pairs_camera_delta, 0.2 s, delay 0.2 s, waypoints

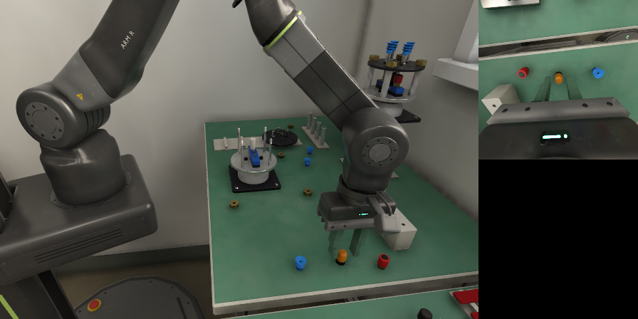R 194 166 511, 1 86 51, -99 6 -9, 30. Base. Camera 1259, -1 -86 -51

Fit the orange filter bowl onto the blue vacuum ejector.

position x=+0 y=+11 z=+7 rotation rx=-0.2 ry=+0.1 rz=+0.3 grip=-30 | base forward=+0 left=+0 turn_left=+0.0
